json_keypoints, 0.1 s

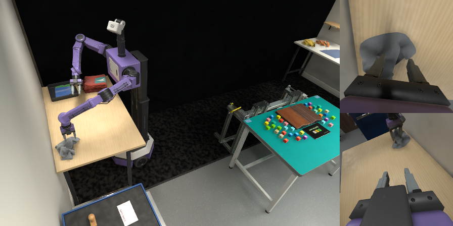R 462 -60 1013, 33 76 -57, 91 -41 -1, 44. L 639 281 865, 0 0 -100, -99 12 0, 60. Base. Camera 761 1651 2219, -47 -60 -65, -83 56 8
{"right": {"points": [422.8, -150.7, 1081.0, 432.9, -46.9, 1013.4, 491.5, -73.0, 1012.5]}, "left": {"points": [639.3, 281.6, 985.4, 599.5, 285.7, 865.4, 678.9, 276.3, 865.4]}, "base": [0.0, 0.0, 0.000]}

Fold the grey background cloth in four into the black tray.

{"right": {"points": [418.8, -148.3, 1067.5, 424.9, -35.8, 1015.1, 485.1, -58.1, 1013.6]}, "left": {"points": [640.6, 281.8, 974.3, 600.9, 286.0, 854.3, 680.4, 276.6, 854.4]}}
